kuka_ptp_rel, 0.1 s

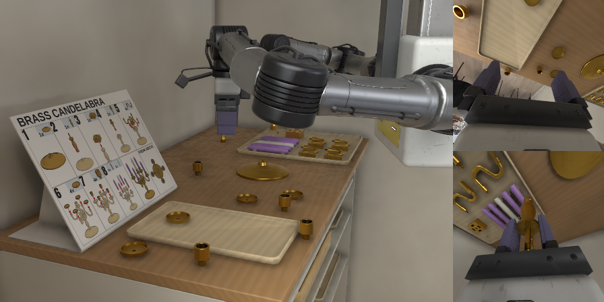R joints 74 87 -61 127 97 -101 -98, 351 -425 1056, 0 0 -100, 66 75 0, 35. L joints 98 37 -83 111 100 -98 75, 466 130 1092, 0 0 -100, 0 -100 0, 94. Torso joints 304. Base. Camera 403 1200 1321, 6 -96 -26, -100 -6 1

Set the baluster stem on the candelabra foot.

R: PTP_REL {A1 5.25, A2 -1.68, A3 -5.17, A4 0.60, A5 0.13, A6 -0.03, A7 -6.51}
R: GRIP(0.0)
